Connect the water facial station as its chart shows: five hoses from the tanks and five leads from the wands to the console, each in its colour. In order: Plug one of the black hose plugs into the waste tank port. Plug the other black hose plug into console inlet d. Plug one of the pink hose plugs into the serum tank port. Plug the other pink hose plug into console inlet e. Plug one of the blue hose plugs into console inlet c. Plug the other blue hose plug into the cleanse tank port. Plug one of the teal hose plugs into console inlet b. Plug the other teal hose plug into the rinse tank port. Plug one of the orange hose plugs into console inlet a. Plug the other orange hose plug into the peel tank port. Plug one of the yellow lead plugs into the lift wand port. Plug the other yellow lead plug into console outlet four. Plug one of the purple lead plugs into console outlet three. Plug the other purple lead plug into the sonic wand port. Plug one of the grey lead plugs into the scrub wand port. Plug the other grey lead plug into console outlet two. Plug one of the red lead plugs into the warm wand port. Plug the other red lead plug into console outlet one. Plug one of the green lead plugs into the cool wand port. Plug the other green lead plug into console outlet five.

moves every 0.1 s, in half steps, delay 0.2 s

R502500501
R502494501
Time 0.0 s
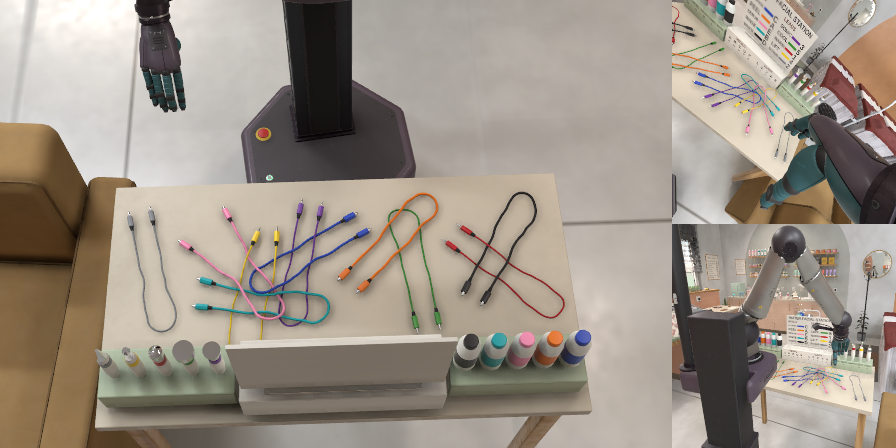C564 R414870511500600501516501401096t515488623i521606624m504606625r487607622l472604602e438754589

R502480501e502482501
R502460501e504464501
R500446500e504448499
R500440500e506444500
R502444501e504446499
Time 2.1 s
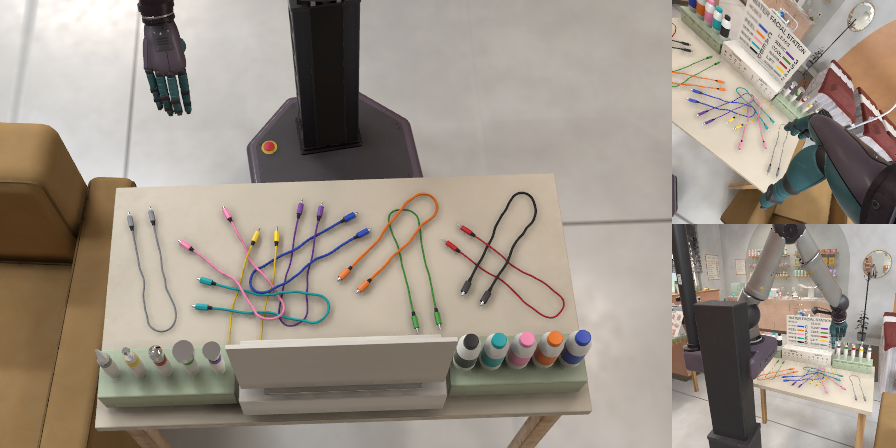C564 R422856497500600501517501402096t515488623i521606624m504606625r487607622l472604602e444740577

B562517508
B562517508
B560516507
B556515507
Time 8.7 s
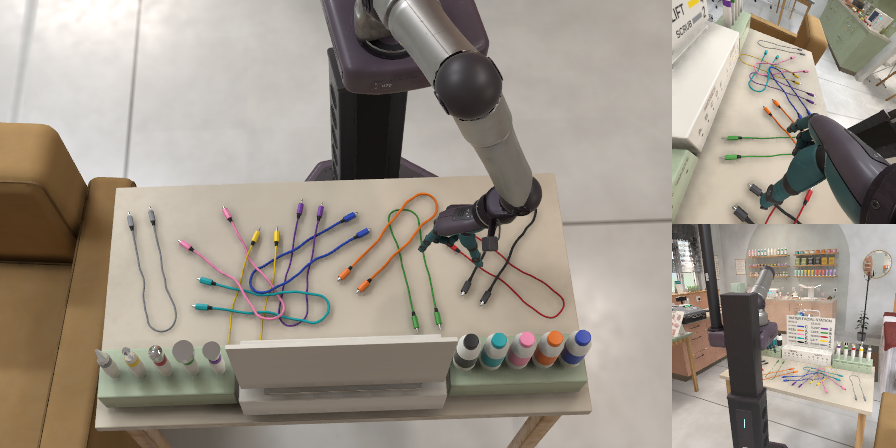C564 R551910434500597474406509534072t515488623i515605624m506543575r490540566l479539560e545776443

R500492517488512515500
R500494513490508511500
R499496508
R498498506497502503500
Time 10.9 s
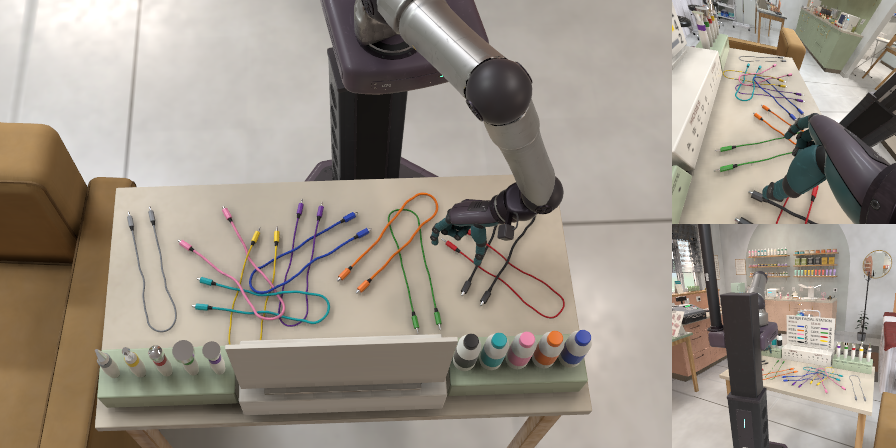C564 R556913437483593467411500546052t515499625i515588622m506543575r490540566l479539560e558785444

R574580482498510499500t500510484i501490495
R551556486499506497500t501511489i501494499
R526530492499504497500t501511495i501495500
R510512497t501510498i500496500
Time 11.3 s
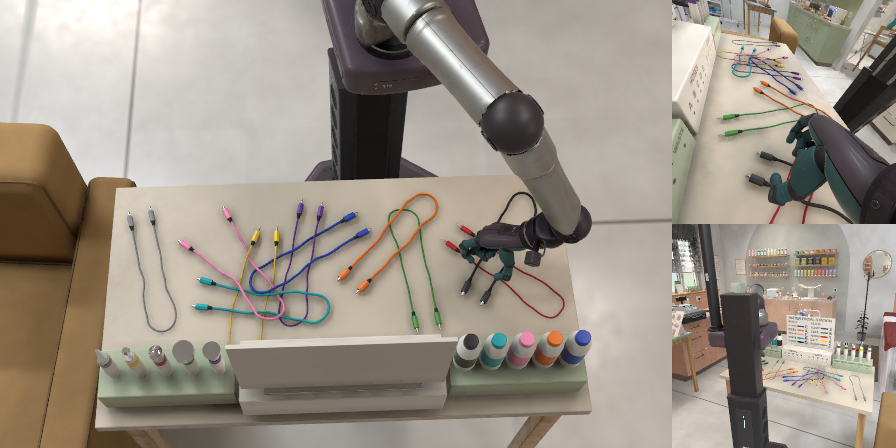C564 R571929433480593468415499553030t516514611i516573608m506543575r490540566l479539560e566806444

Rt500501499i500498499
R499500502t500505498i501492497m500500498r500500498l500501498
Rt500501500i500499500m500501500r499500500l500501500
Rt501502500m500500501r500500501
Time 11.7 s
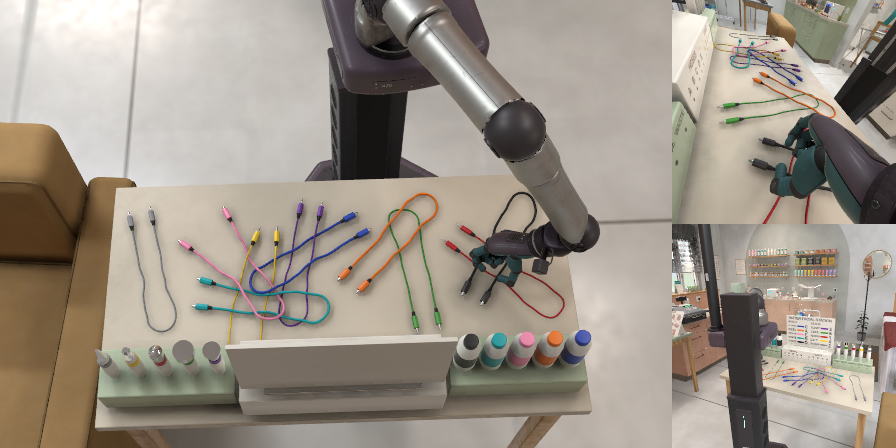C564 R575933431480593468416500554016t517524606i517568607m506543574r490540566l479539560e568811445

Rt500503500i500497500m500500501r501500500l500499500
Rt501501501i500501501r501500500l500499500
Rt500500501r499500500
R498502495503498499500r499500500
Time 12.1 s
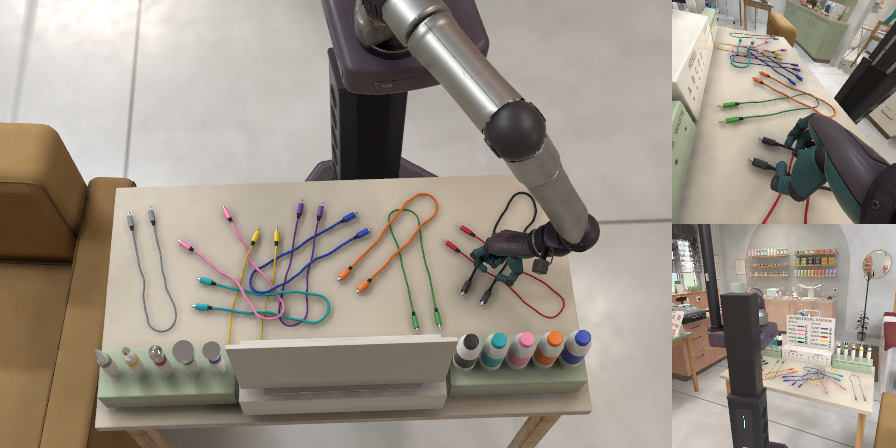C564 R575934431480593468416500554011t517528606i518564607m506543574r491540566l479539559e568811445

R496510486506498496500
R494522475512498491500
R494534464517498487500
R492542463519496488500
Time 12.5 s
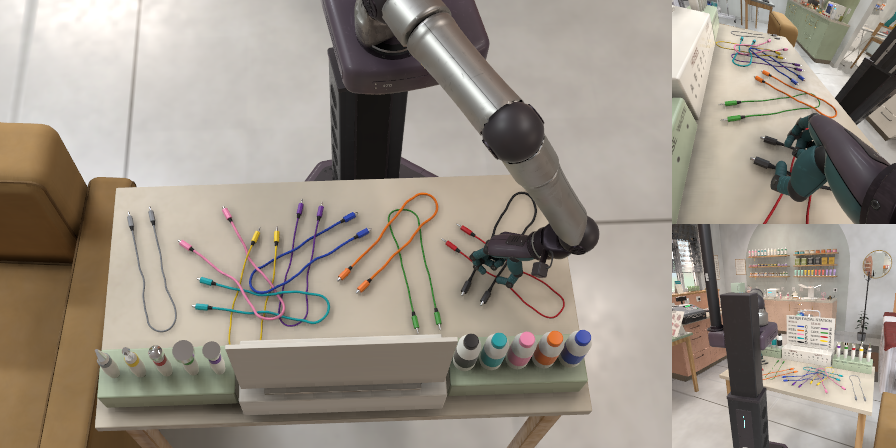C564 R575935430481594470415500553013t517527607i518567608m506543574r490540566l478539559e567811444

R495546473516496491500
R497542484
R498534495e502530507
R498522499501500498500
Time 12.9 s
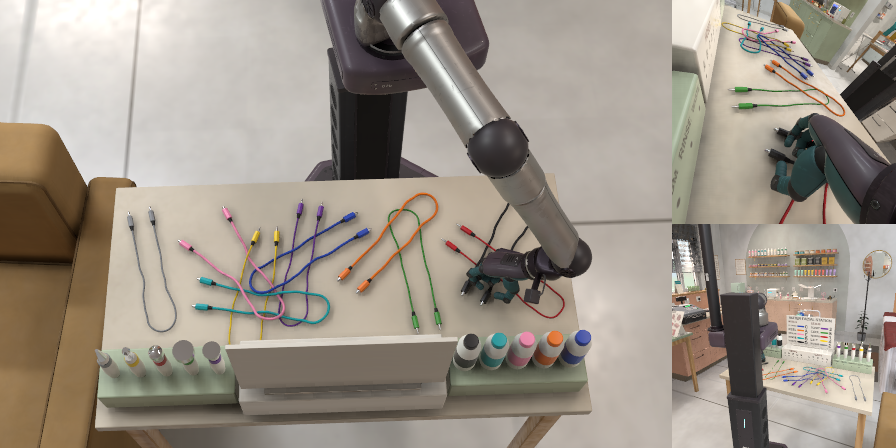C564 R574942425488597480415500552013t517527607i518567608m506543574r490540566l478539559e562819442

R497510501
hold
hold
hold
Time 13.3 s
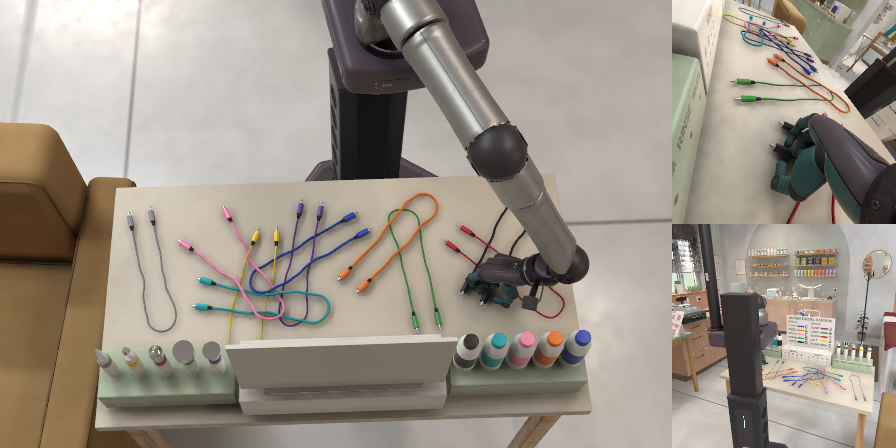C564 R575946424489597481415500552013t517527607i518567608m506543574r490540566l478539559e562823442

hold
hold
Rt500502500i500498500
Rt500505500i500495500
Ri500495500
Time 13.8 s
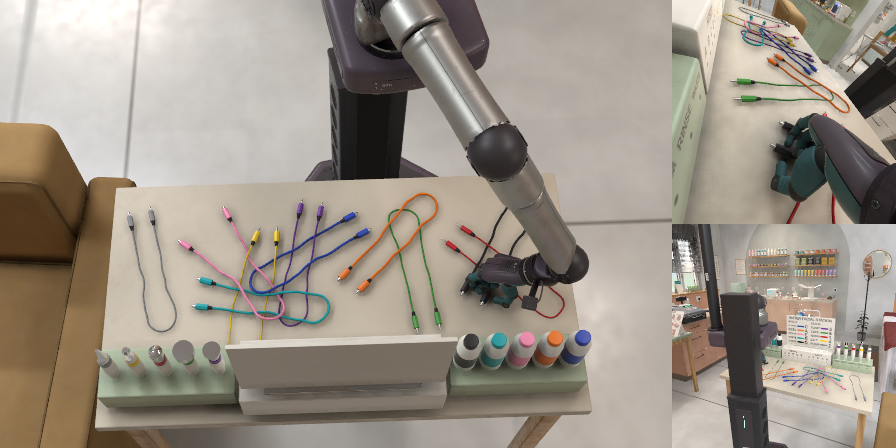C564 R574946424489597481414500552013t517527607i518567608m506543574r490540566l478539559e562823442

Ri500494500
R497500501i501494500
Rt500501500i501494500
R497502501i500499499
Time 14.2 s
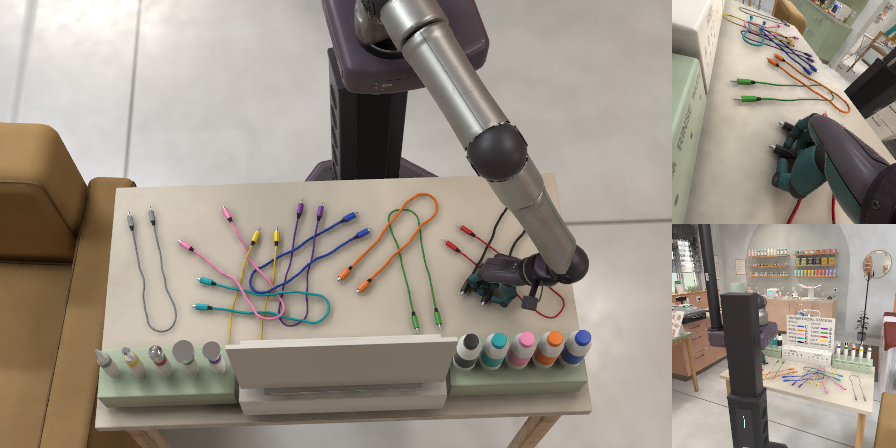C564 R574946424489597481415500552006t517532607i518561608m506543574r490540566l478539559e562823442

Rt501507496i501493495m500500498r500500499l501501499
Rt502515492i503486491m500500497r500500497l501501497
Rt503519489i504482488m500500497
Rt502515492i503484491m500500497r500500497l501500497
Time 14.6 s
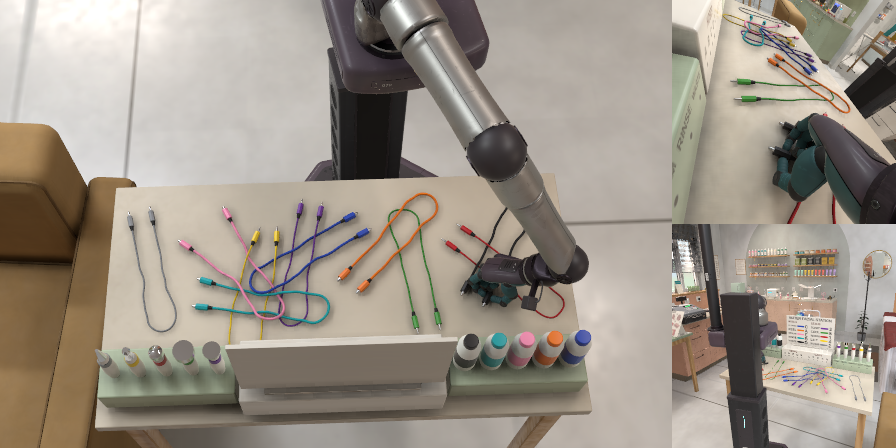C564 R574946424489597481415500552003t517533606i518558607m506543574r490540566l479539559e562823442

Rt502513494i503487493m500500497r500500497
Rt501508497i502491496m500500497l500500498
R499502502i502491496m500500497r500500497l500500498
Rt501509496i502490495m500500497l500500498
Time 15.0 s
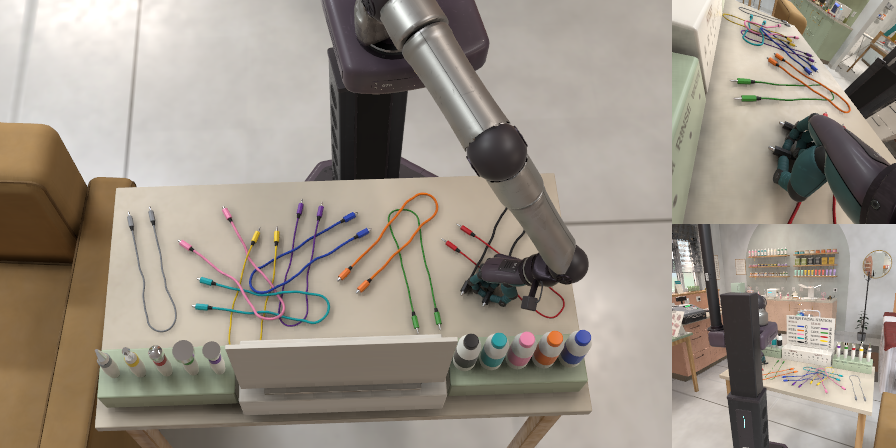C564 R574946424489597481415500552001t518534605i519557607m506543569r490540562l479539556e562823442

Rt501511494i501488493m500500497r500501497l500501498
R497502501t502513493i502486492m500500497l500501498
R498500499t502515491i502484490m500501498r500501498
Rt502517490i502482489m500501498r500501498l500501499
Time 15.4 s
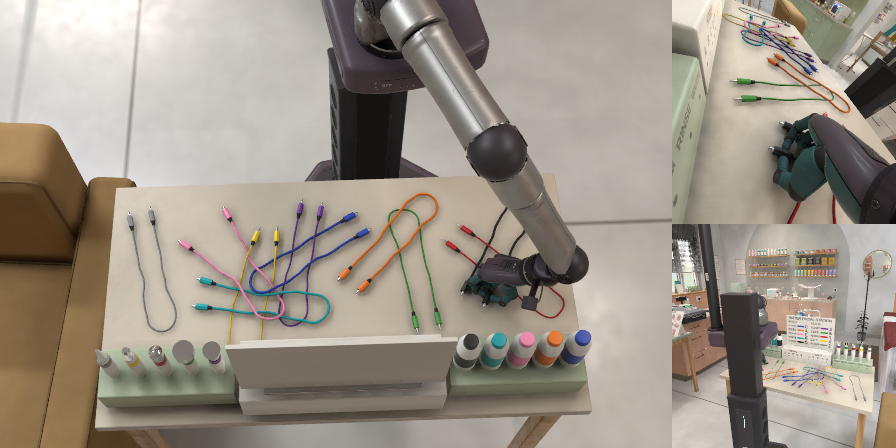C564 R574946424489597481415500552001t518534606i520557608m506544566r490540559l479540553e562823442

R499502502t502519489i504481488m500501499
Rr500501499l500501499
Rr500502499
hold
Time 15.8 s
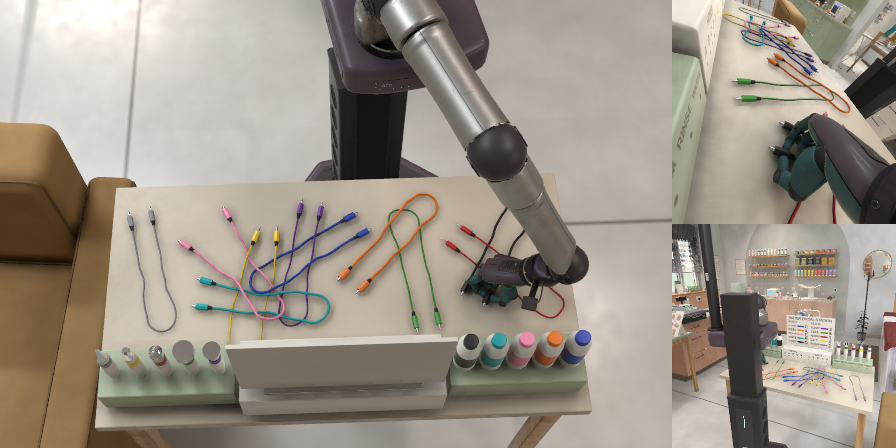C564 R574946424488597481415500552001t518535605i519557607m506545563r490541556l478541551e562823442

hold
hold
R496484501
R492464497
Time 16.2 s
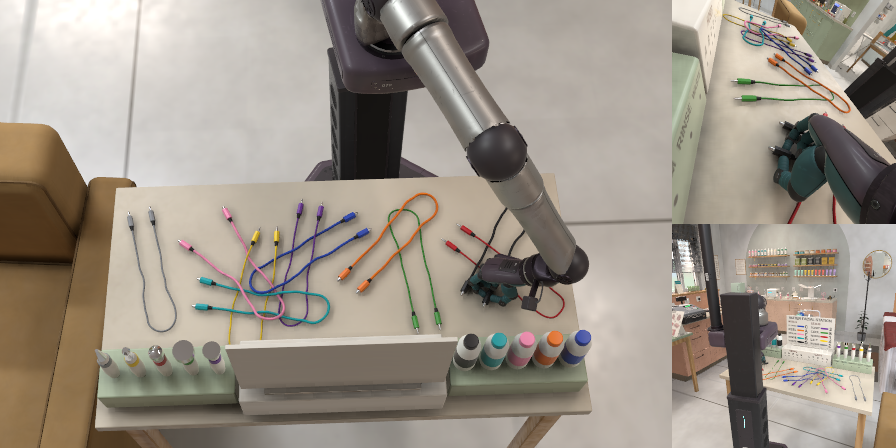C564 R574946424488597481414500552001t517535605i519557607m506545563r490543555l478542551e562823442

R478438486497492501500t503517490i504482489
R463426474495482502500t502513493i502486492m500501499
R448438462490466503500t502508496i502490495r499501499l500501499
R437458456487450506500t501508496i501491495
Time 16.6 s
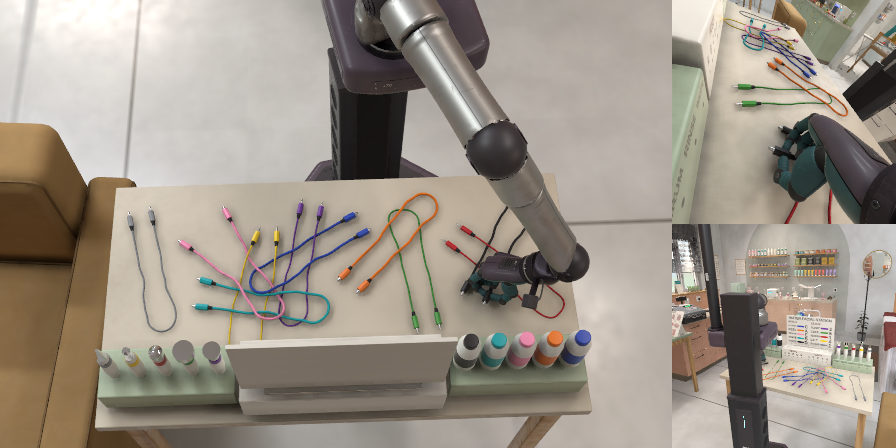C564 R573941423489597480414500551001t518535605i519557608m506545563r490543555l478542551e561818441

R434476453483440505500
R436486452483440505500r500499501l501499501
R447502452486448504500t501510495i503488493m500499501
R459516454489460502500t501512493i503486491
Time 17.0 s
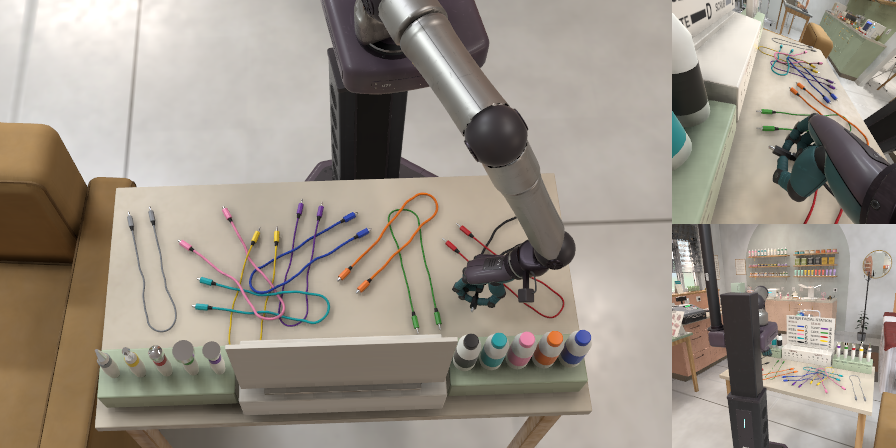C564 R564933416493595471404501527002t518534606i518557608m506546562r490544555l478543550e560806440

R474528459491474501500t502514492i502484489
R486530467t502516491i499483488
R495522479t502515492i502484489
Rt501511495i502488493m500501499r500501499l500501499
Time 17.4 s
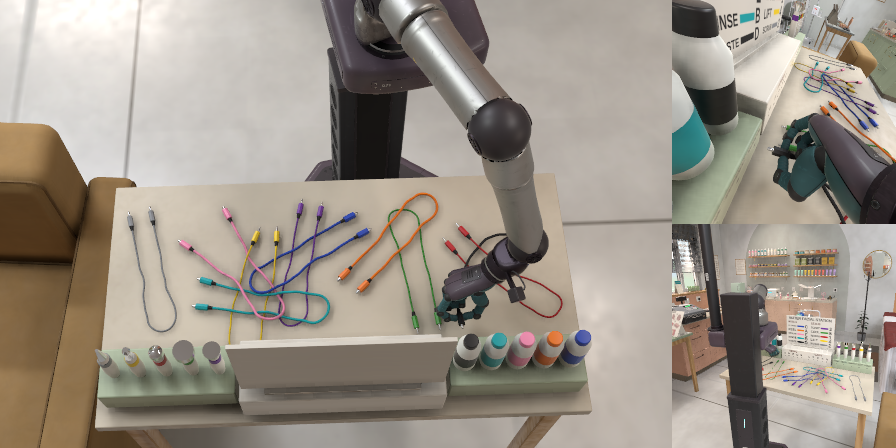C564 R557935407500593463400501501001t518535605i520557608m506545563r490543556l478542551e561805441

R497502497t501507497i501491495
hold
Rt501508496i500490494l500500501
hold
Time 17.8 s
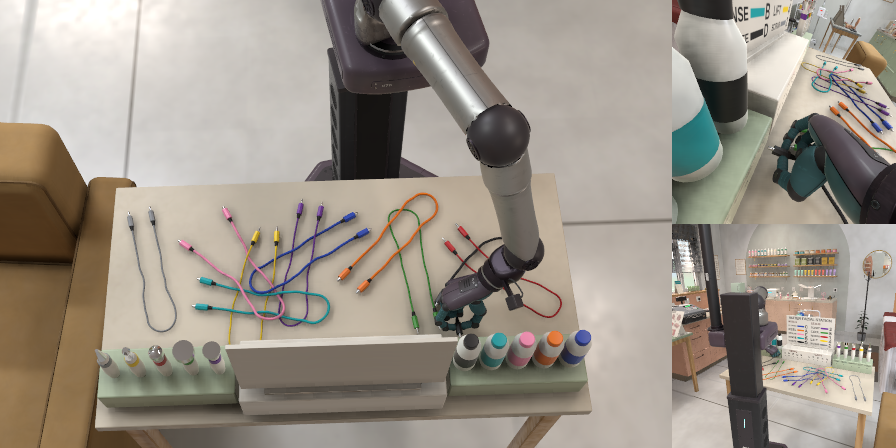C564 R556938404501593462400500499002t518534606i520557608m506546562r490544555l478542550e561808441

hold
hold
hold
hold
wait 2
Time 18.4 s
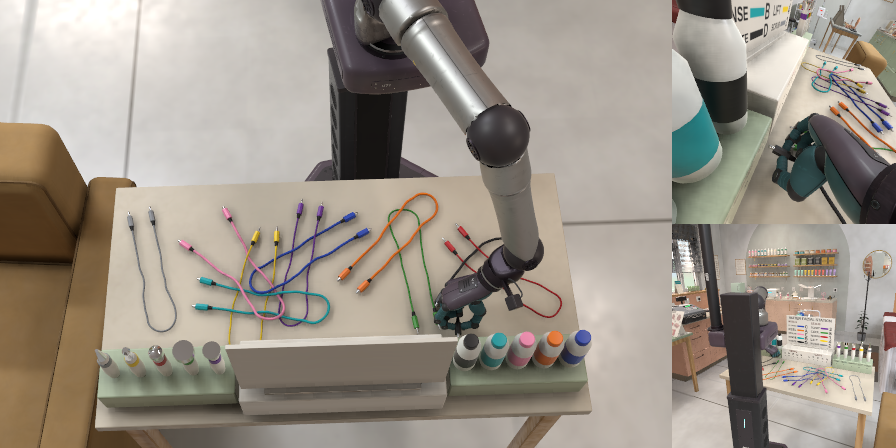C564 R556938404501593462400500499002t519534606i518557608m506546562r490544555l477543551e560808441

hold
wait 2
R499502497504496499500
R499504496506494500500
R498504493504494499500
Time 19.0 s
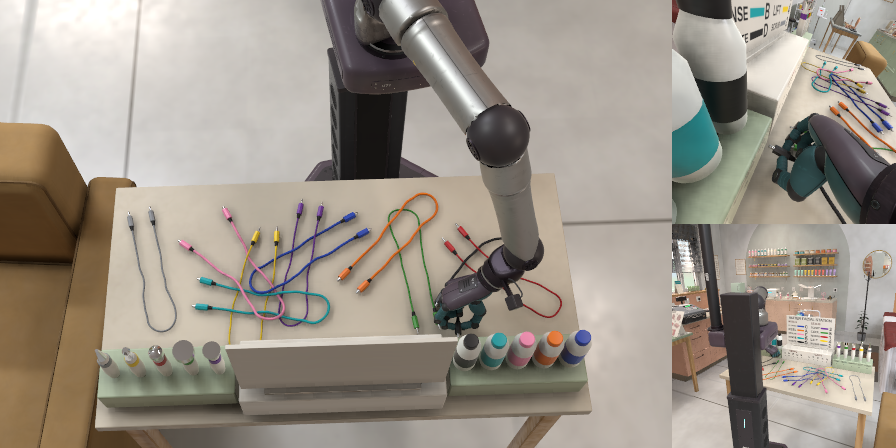C564 R556938404501593462400500499002t519534606i518557608m506546562r490544555l477543551e561808441

R499500491
R499498491e500502500
R499496491e502502501
R497494490e502500501
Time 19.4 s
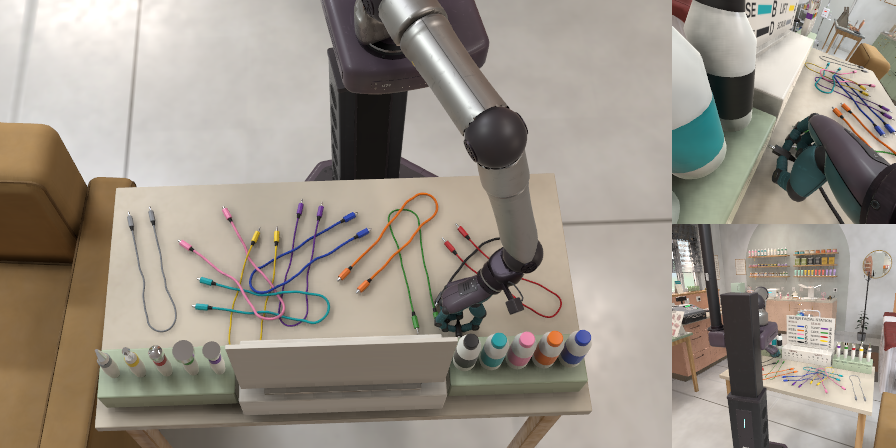C564 R557939403502594465400501496002t519534606i518557608m506546562r490544555l477543551e560808440

R496492492500500500500
Rt499509496i502489494m500499501r500500501l501499500
Rt500511494i503487492
Rt501513493i503485490
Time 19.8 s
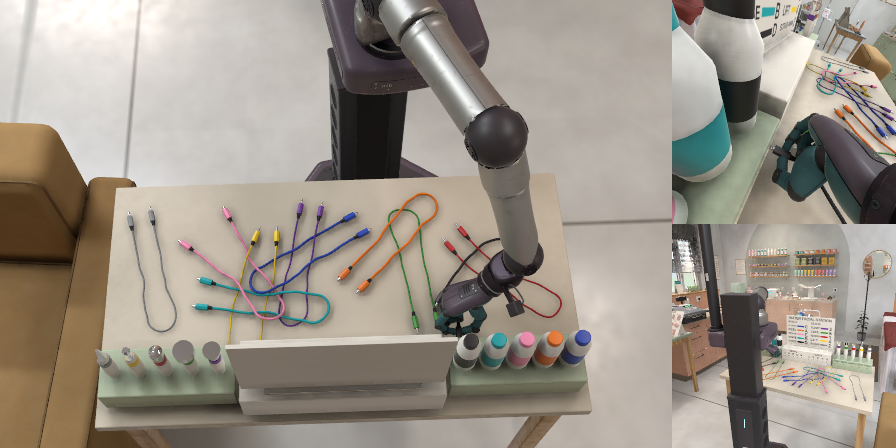C564 R557938402502594465400501496002t519534606i518557608m506546562r490544555l477543551e560808440

R499496497t502515492i504484489
Rt502517490i504482487
Rt502519489i504481486
hold
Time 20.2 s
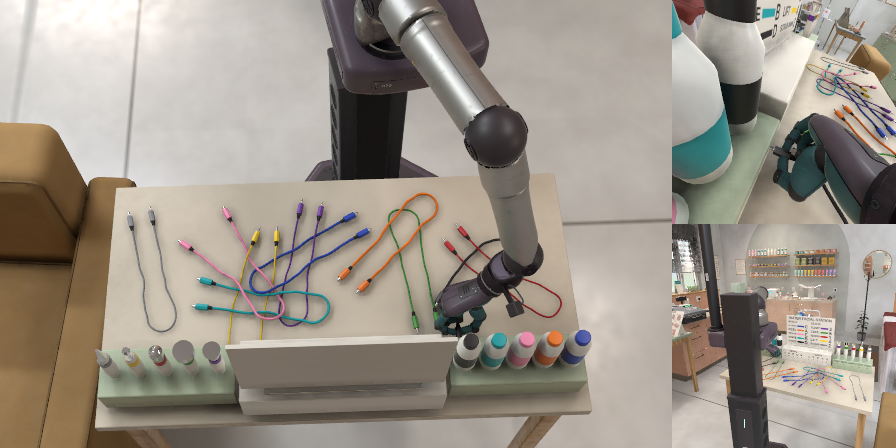C564 R556938401502594465400500496002t518534606i519557608m506545563r490544556l478542551e560808440

hold
hold
hold
R500496494
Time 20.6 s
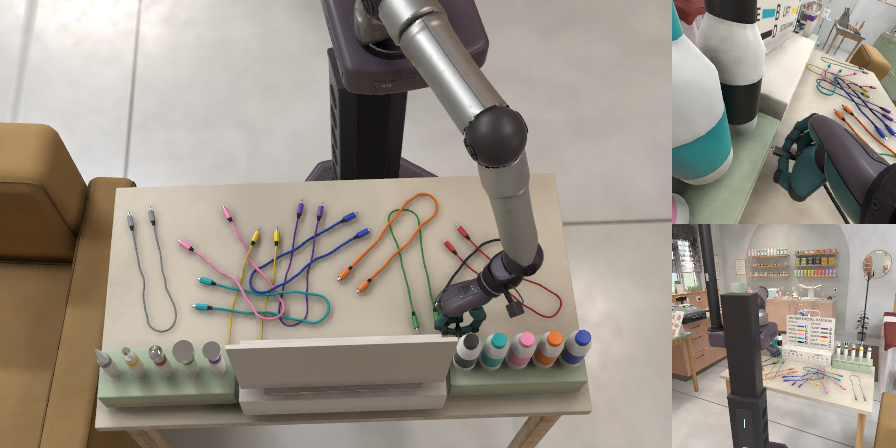C564 R556938401502594465400500496001t517535605i519557608m506545563r490544556l478542551e560808440

R501496490
R500496487
R501496485
R502494482
R503494480
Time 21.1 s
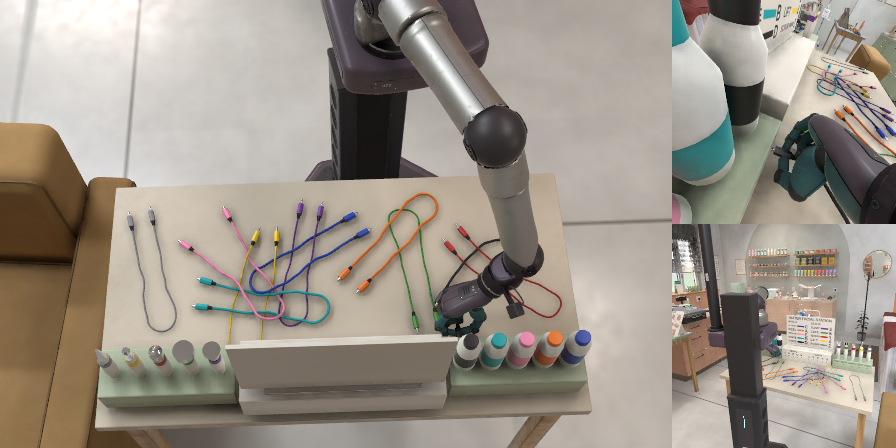C564 R556938401502594465400500496001t517535605i519557608m506545563r490544556l478542551e559808440

R504494478
R504496482
R504494482
R503494484
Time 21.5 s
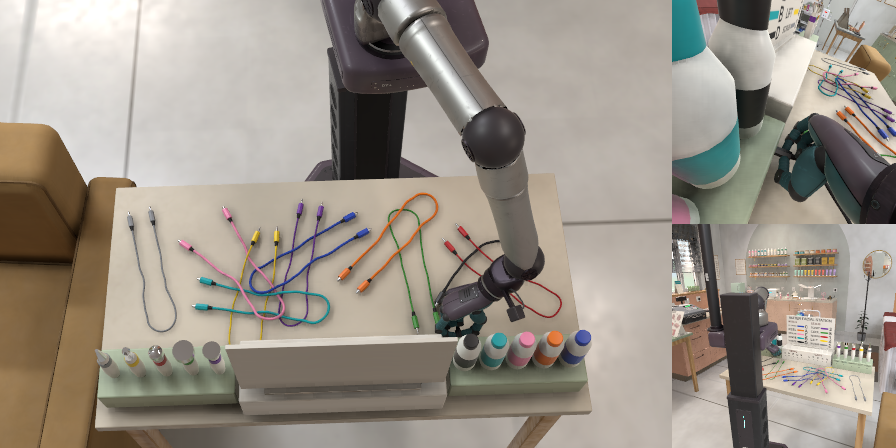C564 R556938399501594465400500497001t516535605i519557608m506545563r490544556l478542551e559809440

R501494490
R501496496
R501496503
R500496506
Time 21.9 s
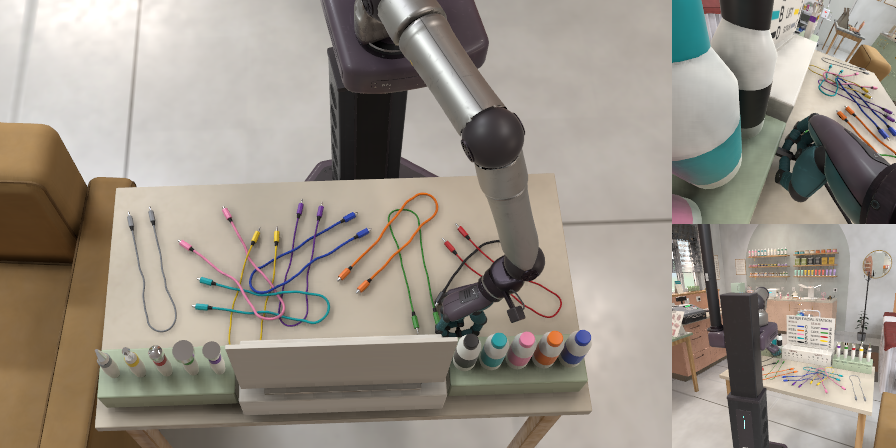C564 R557938399501594465400500497001t516535605i519557608m506545563r490544556l478542551e559809440

R500496506
hold
hold
Rt503514493i503484490
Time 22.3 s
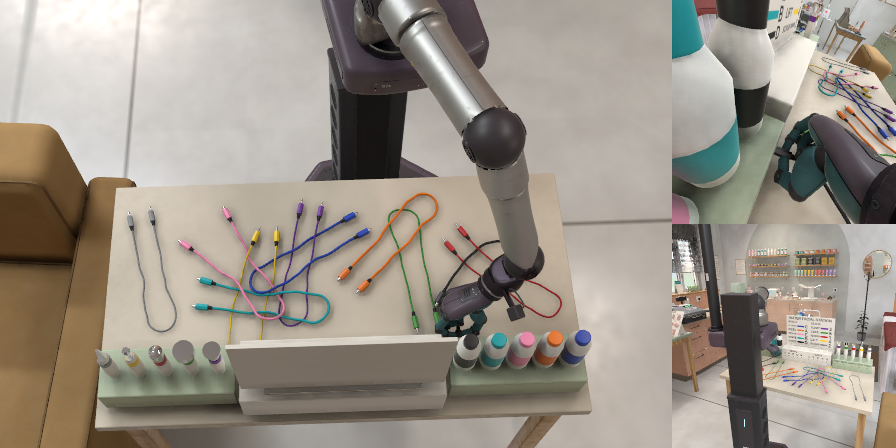C564 R557938399502594465400501497001t517535605i519557608m506545563r490544556l478542551e559808440

Rt501505498i501494497
Rt500499500i500501500
Rt500497501i500503500
Rt500495501i500504499
Rt499492501i499508499m500499505r500498503l500499504
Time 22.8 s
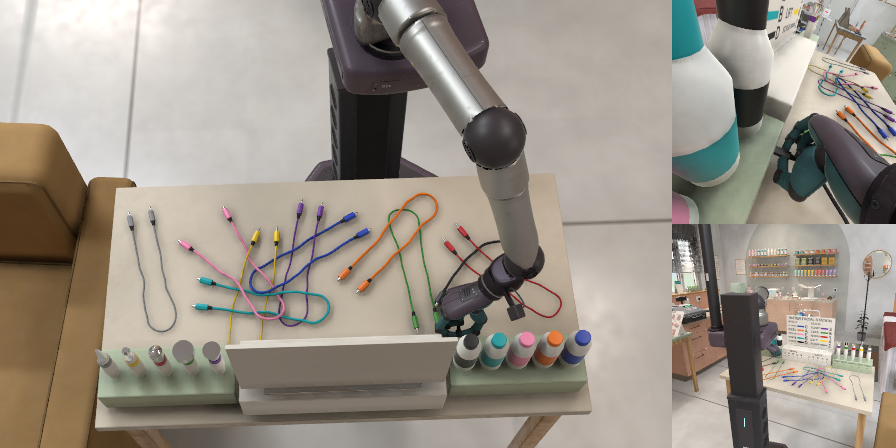C564 R557938400502594465400501496003t518534606i519558609m506545563r490544556l478542551e559808440

Rt500496500m500498507r500499503l500499503
Rt500499499i499503500m500499507r500499505l501498506
R497496503m500500506r500499503l501500503
R498482506l500500503
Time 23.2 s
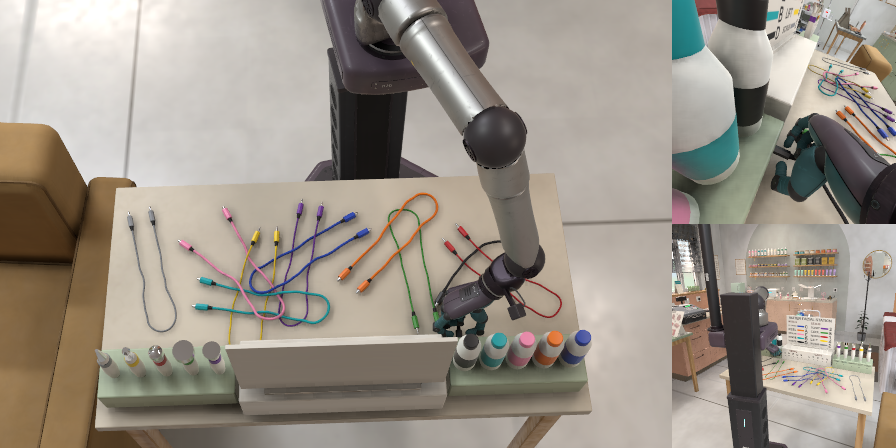C564 R557938400502594465400501496013t517527607i518566608m506543567r490542559l478541554e559808440

R498464512m500500503r500498504l500500502
R498450531
R495446551500506500500
R490462577500524500500r500500502l501500501
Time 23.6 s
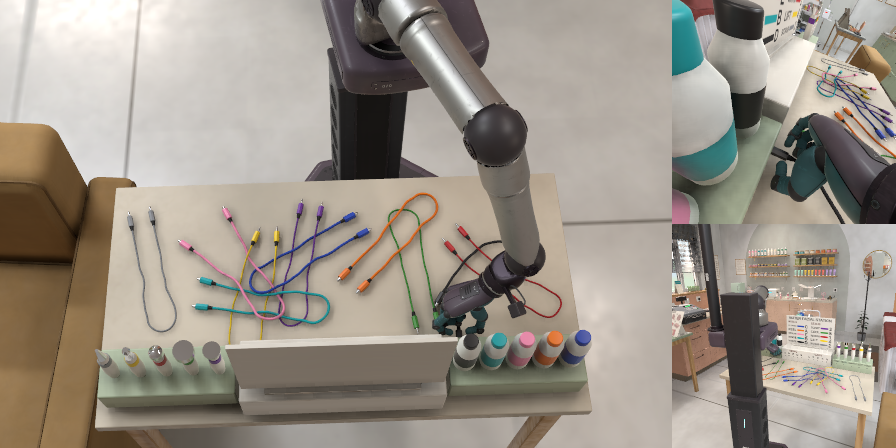C564 R557935401502594465400501496012t517528606i517566608m506543573r490541563l478540558e559806440

R484484592498542499500
R483506596497556501500l500499501
R482520591497564501500
R483524583499562502500e494534492
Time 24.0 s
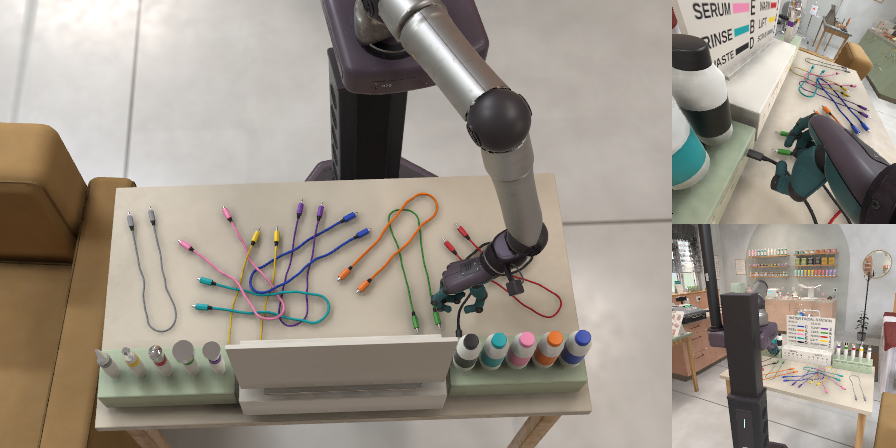C564 R555928412498593464400501508012t517528606i517567608m506543574r490540566l479540559e559798441

R483524572500558500500e494528494
R486518557500544500500e496526494
R490512541500532500500e493516495
R494506523500518500500e495510496
